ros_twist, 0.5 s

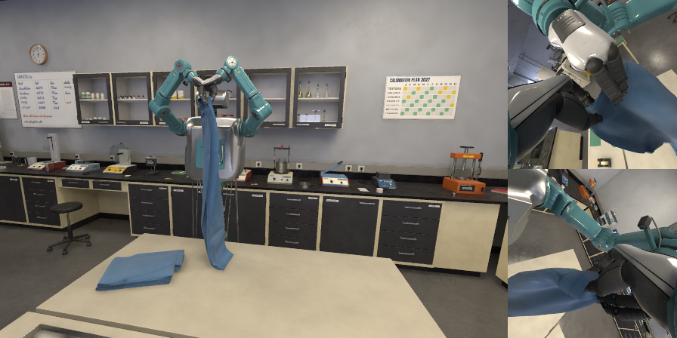R 360 79 894, 23 17 -96, -36 93 8, 1, tips 15 36 125, 22 52 126, 5 53 127. L 416 102 895, 14 -2 -99, -35 93 -7, 1, tips 14 -34 124, 23 -49 125, 8 -51 127. Base. Camera 1595 531 778, -97 -16 -18, -16 99 1

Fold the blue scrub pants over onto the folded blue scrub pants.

right_twist: {linear: {x: 0.027, y: -0.048, z: 0.000}, angular: {x: 0.00, y: 0.00, z: 0.05}}
right_gripper: {position: 0.000}
right_thumb: {thumb_x: 0.000, thumb_y: 0.000, thumb_z: 0.000}
right_index: {index_x: 0.000, index_y: 0.000, index_z: 0.000}
right_middle: {middle_x: 0.000, middle_y: 0.000, middle_z: 0.000}
left_twist: {linear: {x: 0.024, y: -0.046, z: 0.001}, angular: {x: -0.01, y: 0.00, z: 0.07}}
left_gripper: {position: 0.000}
left_thumb: {thumb_x: 0.000, thumb_y: 0.000, thumb_z: 0.000}
left_index: {index_x: 0.000, index_y: 0.000, index_z: 0.000}
left_middle: {middle_x: 0.000, middle_y: 0.000, middle_z: 0.000}
cmd_vel: {linear: {x: 0.000, y: 0.000}, angular: {z: 0.000}}
